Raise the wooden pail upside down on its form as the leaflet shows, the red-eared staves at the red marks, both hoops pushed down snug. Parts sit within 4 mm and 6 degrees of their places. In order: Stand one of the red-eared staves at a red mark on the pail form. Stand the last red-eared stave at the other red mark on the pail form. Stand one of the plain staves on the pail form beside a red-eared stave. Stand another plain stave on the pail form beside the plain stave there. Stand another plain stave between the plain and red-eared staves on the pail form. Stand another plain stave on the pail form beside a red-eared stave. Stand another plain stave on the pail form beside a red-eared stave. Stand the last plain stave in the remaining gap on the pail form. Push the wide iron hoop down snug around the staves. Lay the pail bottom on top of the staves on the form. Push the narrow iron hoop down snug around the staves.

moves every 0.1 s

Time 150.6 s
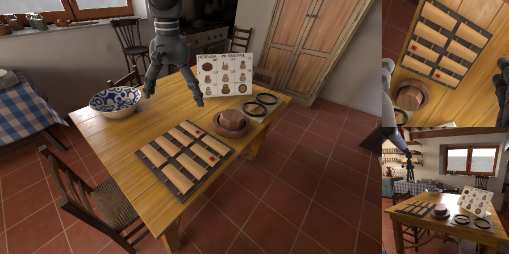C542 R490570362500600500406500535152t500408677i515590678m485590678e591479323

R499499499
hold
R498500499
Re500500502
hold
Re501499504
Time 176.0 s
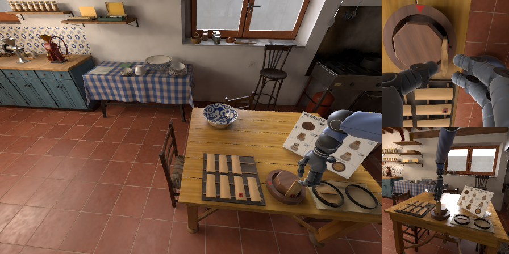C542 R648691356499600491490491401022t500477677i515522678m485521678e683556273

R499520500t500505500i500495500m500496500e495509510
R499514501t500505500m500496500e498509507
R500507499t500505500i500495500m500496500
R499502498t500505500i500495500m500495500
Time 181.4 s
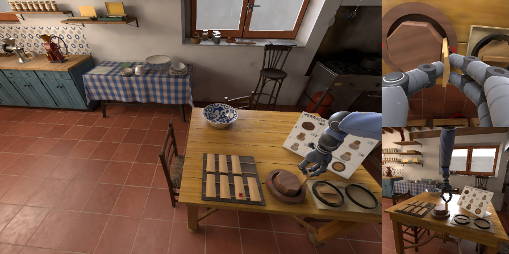C542 R665697370507600498599493493003t500488676i515513678m485513677e679552281

R498498499t500498500i500501500m500501500
Rt500498500i500503500m500503500
Rt500497500i500504500m500504500
Ri500504500m500504500
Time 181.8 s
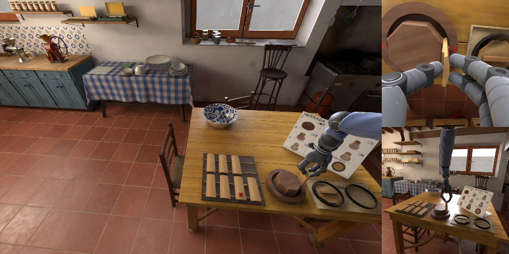C542 R665697370507600498599493493009t500485676i515516678m485516678e679552281

Rt500497500m500502500
Rt500497500
hold
Rt500498500m500501500
R498488499500502499500t500492500i500508500m500508500
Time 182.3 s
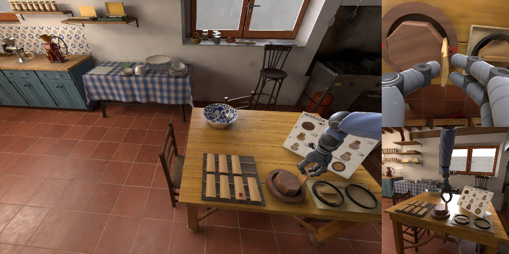C542 R665697370507600498599493493015t500481676i515518678m485518678e679552281

R495470499500504499500t500483500i500516500m500516500
R487466499500511500500t500480500i500520500m500520500
R476478498500523501500t500485500
R470491498499531501500
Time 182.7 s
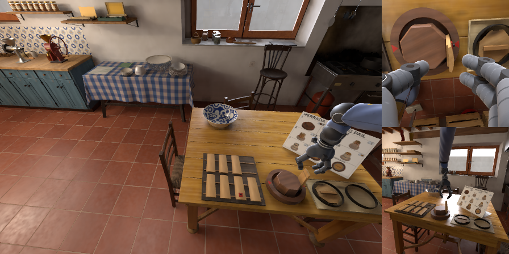C542 R660686370507600498596493473053t500461677i515537678m485537678e679548280

R467497499499533501500e495508510
R467499499500532501500
R468499497500532501500
R468498497500533501500
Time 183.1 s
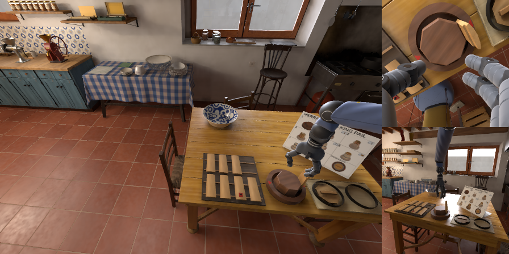C542 R646685369504600495571494430058t500459677i515540678m485540678e678552282

R468498498501533500500
R467499498501532500500
R467499498500532501500e497510507
R468500497500532501500
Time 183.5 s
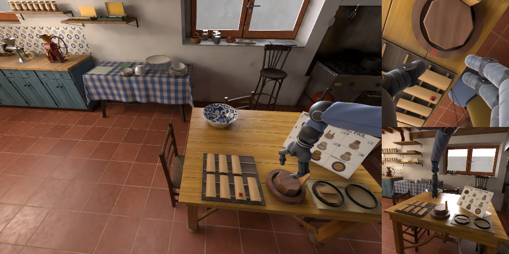C542 R632686368501600495528495404058t500459677i515540678m485540678e677556285

R468500498501533500500
R468505497501533500500
R467510498501532500500
R468519498500532500500e493521509
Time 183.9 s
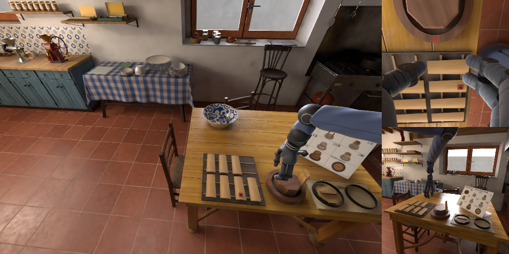C542 R618689368499600497478497402058t500459677i515540678m485540678e675563288

R468528498500532500500e490526512
R468536498501532500500e489534511
R468542497501532500500e488537510
R467541496501532500500e486537511
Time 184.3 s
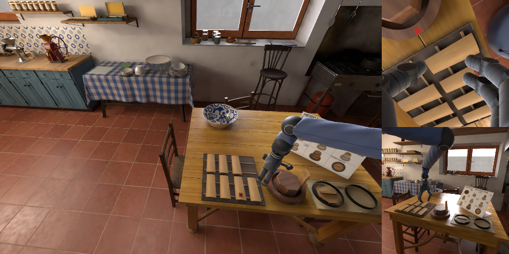C542 R604705367498600498434497425059t500458677i515540678m485540678e670576293

R468532497501533499500
R468522497501533499500
R468515498501532499500
R468512498500531499500
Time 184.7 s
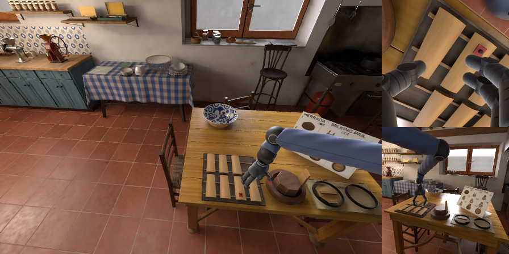C542 R590716366499600500406499467059t500458677i515540678m485540678e663589298

R470511498500530499500
R474510498500525500500e487516508
R481507498500519500500
R487504498500512500500
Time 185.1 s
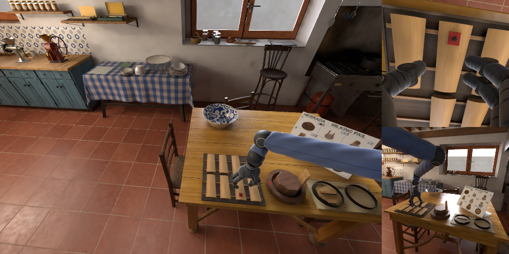C542 R580721366500600500400500505059t500458677i515540678m485540678e657597302

R494501499501505500500
hold
R499498500500500500500
hold
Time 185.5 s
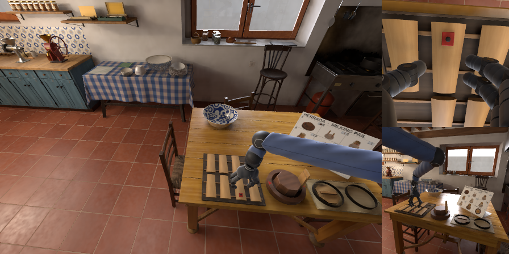C542 R578722366499600500400499510059t500458677i515540678m485540678e657598302

R498504500
R498515499
R498520499500499499500
R498518499
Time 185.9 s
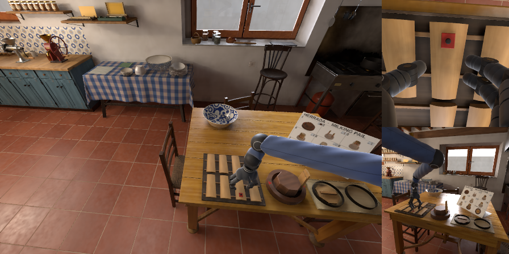C542 R578727366500600500400500509059t500458677i515540678m485540678e655601303

R498513500
R499510499
R500506499
hold
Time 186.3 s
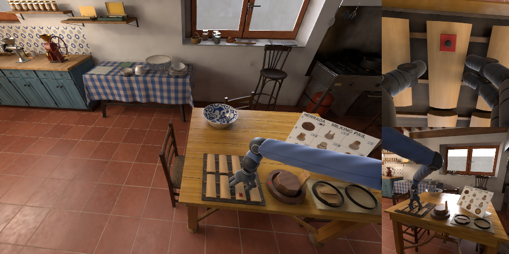C542 R578733366500600500400500509059t500458677i515540678m485540678e654604303

R499499499
Rt500504500m500496500
Rt500505500m500495500
Rt500505500
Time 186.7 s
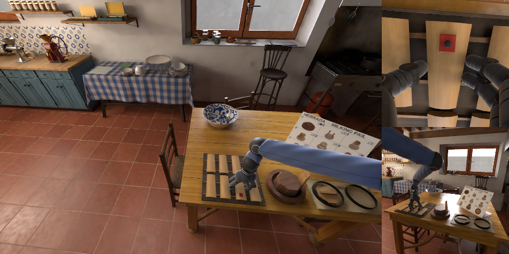C542 R578733366500600500400500509055t500461677i515540678m485538678e654604303

Rt500501500m500500501
Rt500503499i500497499m500497499
Rt500507498i500494499m500494499
Rt500509498i500493499m500492498
hold
Rt500509498i500493499
Rm500492499
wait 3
R499499500
R499500500
hold
hold
Rt500504499i500497499m500496499
Rt500499500i500499500m500499500
Rt500499500i500502500m500502500
Rt500498500i500502500m500502500
hold
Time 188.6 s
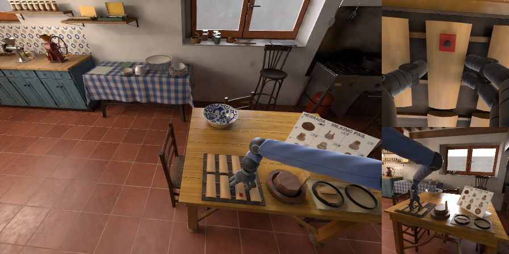C542 R578733366500600500400500509055t500461676i515539678m485538678e654604303

R499500499
Ri500496500m500495500
hold
Rm500495500
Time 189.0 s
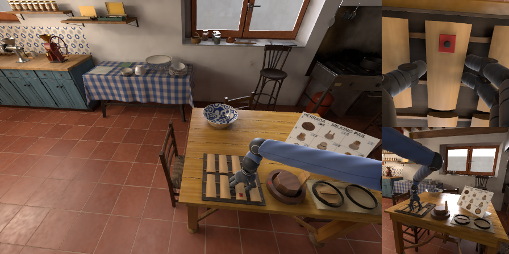C542 R578733366500600500400500509055t500459676i515538678m485536678e654605302

Rt500501500i500501500m500499500
Rt500506499i500499500m500498499
Rt500509499i500496500m500495499
Rt500510498i500494499m500494498
Ri500493499m500492499
Ri500493499
hold
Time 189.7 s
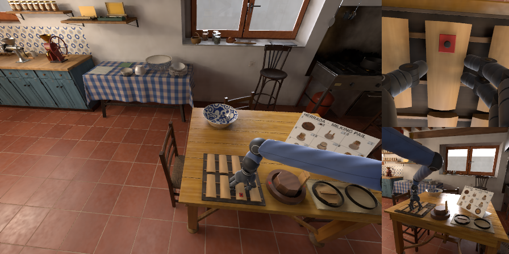C542 R578733366500600500400500509052t500461676i515537678m485536678e654605302

hold
R499487499
R500475499501500500500e508487498
R506466495505500500500e519480489
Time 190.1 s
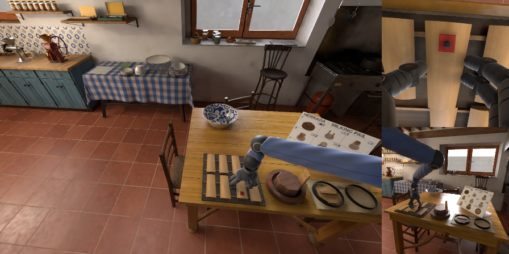C542 R579726365500600502400500509052t500461676i515537678m485536678e656601302

R513462489510500499500e531476476
R523465482517500498500e541466464
R530473477522500498500e545458455
R529480476522500499500e543466448
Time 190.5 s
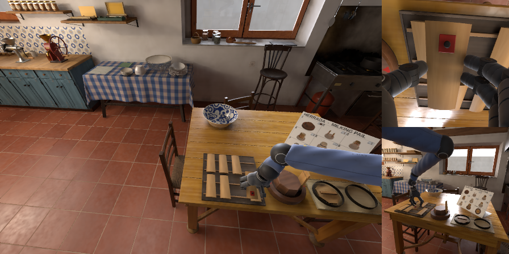C542 R590713358503596529400500509052t500461676i515537678m485535678e672586288

R526484478521500499500e539489437
R524489481519500499500e535505430
R521494484517500499500
R518496486515500499500e523517431
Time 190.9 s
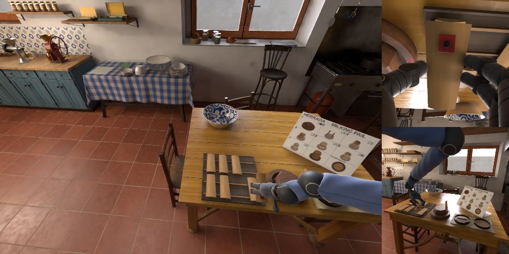C542 R600708351505585553400500509052t500461676i515537678m485535678e686585262

R518498486515500499500e518522428
R517499487515499499500e514523429
R518500487514499499500e509522435
R517500487514500499500e504522444
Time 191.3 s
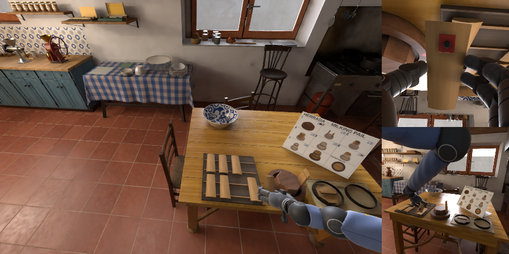C542 R607708346506573568400499509052t500461676i515537678m485535678e691594236

R517500488515500499500
R520501488516500498500
R524501487518500498500
R526502485519500498500
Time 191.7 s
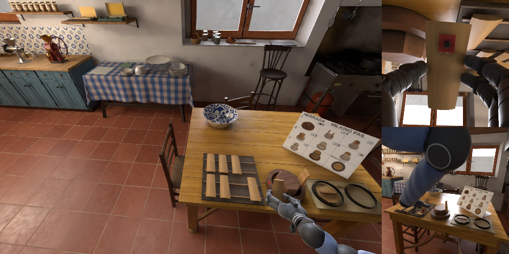C542 R617708341507557582400499510052t500461676i515537678m485535678e691600219

R533502486522500497500e495517477
R540503489526500497500e493521484
R547505496526501496500e491525492
R549507505525501496500e488530503
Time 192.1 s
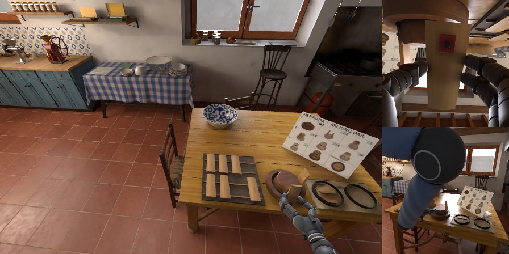C542 R636709339509525596400499510052t500461676i515537678m485535678e689608212

R541508516520500497500e488529513
R526508525513500498500
R513506527507501499500
R505504522
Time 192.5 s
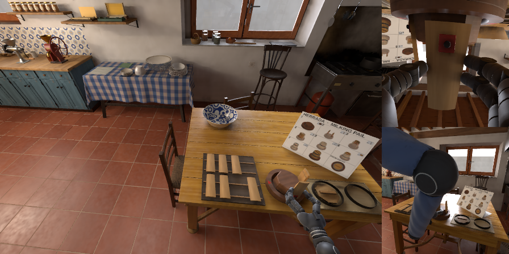C542 R647712349509508599400499509052t500461676i515537678m485535678e685617217

R500502514
R499500505
hold
hold
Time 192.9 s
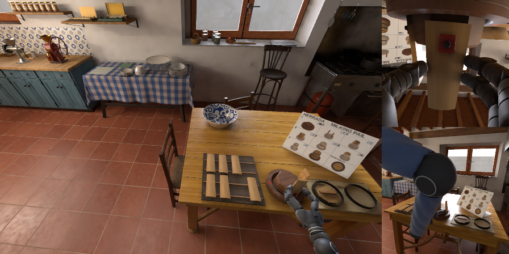C542 R647712352510508599400499510052t500461676i515537678m485535678e684619220

hold
R498500501500500499500
R497501502
R497502502500500499500
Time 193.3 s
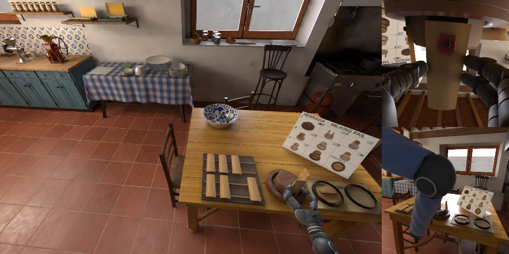C542 R647713352510508599400500510052t500461676i515537678m485535678e684620220

R498503501
R499504500
R499504499
R499504499
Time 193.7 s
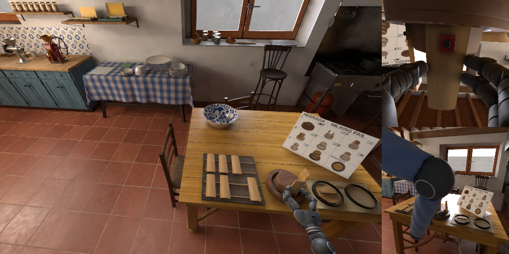C542 R647716352510508599400501510052t500461676i515537678m485535678e683621221

R499502500
R498501500
Re499501504
hold
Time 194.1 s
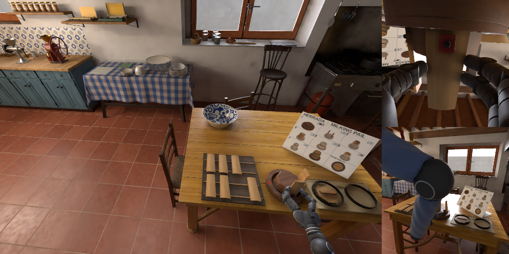C542 R646717353510508599400501510052t500461676i515537678m485535678e682622222

hold
hold
Rt500506499i500495499m500495499
Rt500502500i500499500m500498500
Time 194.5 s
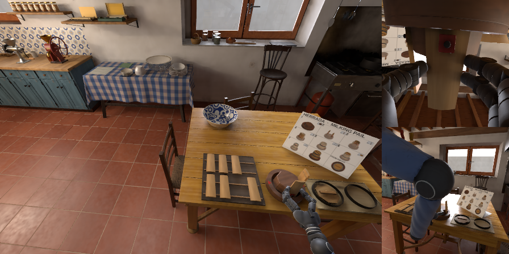C542 R646717353510508599400501510053t500461676i515537678m485535678e682622222

Rt500499500i500501500m500501500
Rt500498500i500502500m500502500
Rt500497500i500504500m500504500
hold
Rm500503500
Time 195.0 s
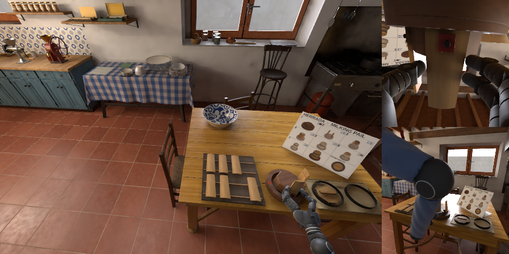C542 R646717353510508599400501510059t500458676i515540678m485539679e682622222

Rm500503500
hold
hold
R498492484498498498500
R497484471495495496500
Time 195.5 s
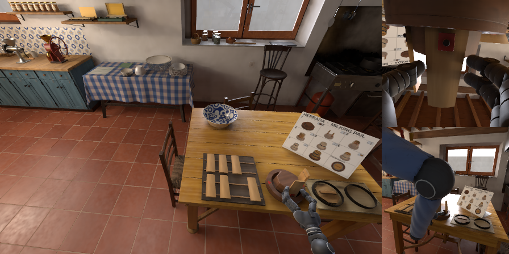C542 R646716350509509599400502509061t500457676i515541678m485541678e683620220

R499475476491490493500
R500468488487486491500t500502500i500498500m500497499
R501465495486485490500t500511500i500489500m500488499e520439463
R500465497486485489500t500512500i500488500m500488500
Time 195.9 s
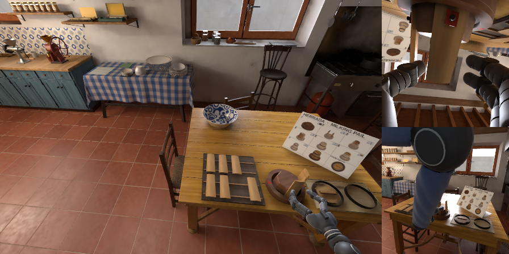C542 R646704344495526597402515491056t500460677i515539678m485538678e692598206

R500466498485485489500t500512500i500488500m500488500
R500466500484484490500t500512500i500488500m500489500
R500469501484484490500t500503500i500498500m500498500
R501474502483484489500t500504500i500496500m500496500
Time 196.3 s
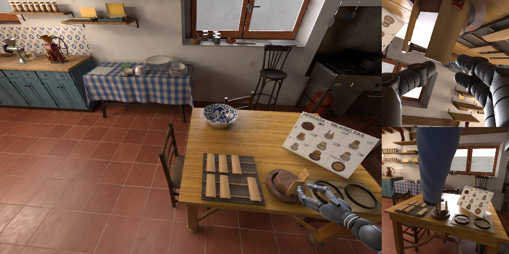C542 R646692343481548586410525465028t500474677i515525678m485525678e695578194

R501481505482483488500m500499500
R500488508482483488500t500506498i500495499m500495499
R501493511482483488500t500501500i500499500m500499500
R500496511482483488500t500503499i500498499m500498499
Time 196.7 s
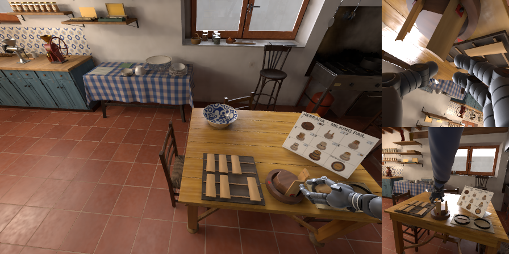C542 R646687346472571565427528438022t500478676i515522678m485523678e696571199

R500496511482484487500t500499501i500499500m500500501e503489550
R499497511482484487500t500501500m500499500e501488558
R500497512482484487500t500504499i500497499m500497499e498488564
R499497512482484487500t500500501i500501500m500499500e495485569
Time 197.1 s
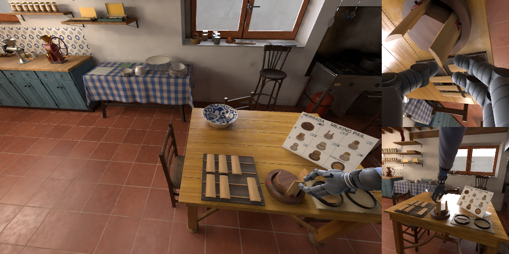C542 R647689350475589538450522416020t500478676i515521677m485522678e697568221

R498498512482484487500i500500501
R498498512482484487500t500497501i500501501
R498497511483484487500
R498497510484485488500
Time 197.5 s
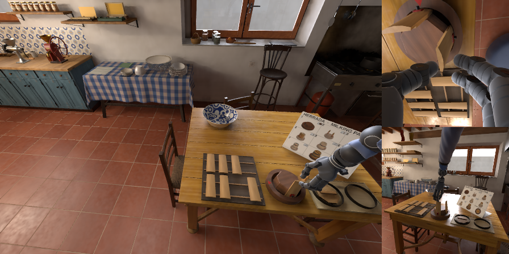C542 R647688353486598510475506403022t500477677i515522678m485522678e692560250

R498498509486487489500
R497498507489490491500
R498498504492493493500
hold
